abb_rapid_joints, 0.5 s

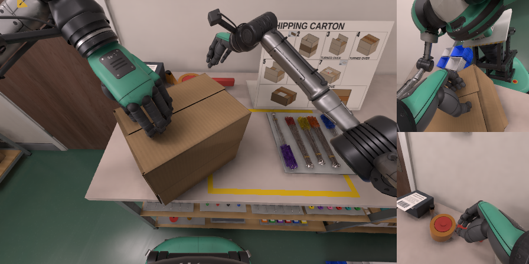R joints 66 23 -46 80 42 -60 44, 681 -43 984, 15 41 -90, 98 3 18, 7, tips 15 36 125, 21 58 125, 4 58 126, -13 59 122, -28 60 110. L joints 71 48 -47 117 -63 99 119, 347 111 1041, 7 -3 -100, 65 76 2, 40, tips 15 -20 124, 21 -75 125, 4 -76 125, -13 -77 121, -28 -79 109. Torso joints 244. Base. Head 0 45. Camera 134 0 1288, 61 0 -79, 0 -100 0
T_ROB_R: MoveAbsJ [65.5,23.1,-45.9,80.4,42.0,-60.0,44.4], vmax, fine, tool0;
T_ROB_R: g_MoveTo 7.0;
T_ROB_R: Set_thumb [15.2,35.7,124.7];
T_ROB_R: Set_index [21.0,57.6,125.4];
T_ROB_R: Set_middle [4.1,57.9,125.6];
T_ROB_R: Set_ring [-12.6,58.9,121.8];
T_ROB_R: Set_little [-27.9,60.5,109.6];
T_ROB_L: MoveAbsJ [71.3,48.4,-46.8,116.8,-63.4,98.8,119.4], vmax, fine, tool0;
T_ROB_L: g_MoveTo 40.0;
T_ROB_L: Set_thumb [15.0,-20.4,124.2];
T_ROB_L: Set_index [20.6,-74.5,124.7];
T_ROB_L: Set_middle [4.1,-76.2,124.9];
T_ROB_L: Set_ring [-12.6,-77.0,121.2];
T_ROB_L: Set_little [-27.8,-78.9,109.3];
Set_torso [243.6];
Set_base [0.0,0.0,0.0];
Set_head [0.0,45.0];

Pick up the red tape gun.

T_ROB_R: MoveAbsJ [66.0,20.1,-46.2,70.1,42.0,-54.2,40.4], vmax, fine, tool0;
T_ROB_R: g_MoveTo 34.2;
T_ROB_R: Set_thumb [15.2,19.5,124.7];
T_ROB_R: Set_index [21.1,74.2,125.3];
T_ROB_R: Set_middle [4.1,73.2,125.6];
T_ROB_R: Set_ring [-12.6,72.1,121.7];
T_ROB_R: Set_little [-27.4,73.8,109.7];
T_ROB_L: MoveAbsJ [70.9,48.5,-47.0,116.6,-63.7,98.7,119.0], vmax, fine, tool0;
T_ROB_L: g_MoveTo 42.3;
T_ROB_L: Set_thumb [15.1,-19.2,124.0];
T_ROB_L: Set_index [20.6,-75.2,125.2];
T_ROB_L: Set_middle [4.2,-75.8,124.9];
T_ROB_L: Set_ring [-12.6,-77.1,121.2];
T_ROB_L: Set_little [-27.7,-79.0,109.3];
Set_base [0.2,0.0,0.0];
